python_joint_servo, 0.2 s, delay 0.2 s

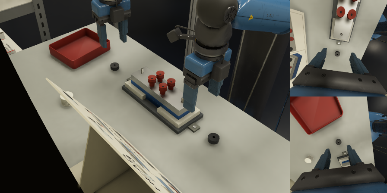R joints -4 2 107 0 -109 -74, 441 -193 108, 0 0 -100, -98 22 -1, 53. L joints -11 4 106 -1 -110 99, 449 145 114, 0 1 -100, -100 4 0, 74. Torso joints 819. Base. Camera 920 455 608, -51 -54 -67, -73 68 1
right.servo_j([-0.065, 0.031, 1.874, -0.003, -1.901, -1.289])
right.gripper.move(0.053)
left.servo_j([-0.195, 0.075, 1.842, -0.009, -1.918, 1.726])
left.gripper.move(0.074)
torso.move(0.819)
base.move(0.000, 0.000, 0.000)

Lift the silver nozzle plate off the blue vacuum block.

left.servo_j([-0.331, 0.111, 1.800, -0.001, -1.914, 1.861])
left.gripper.move(0.081)
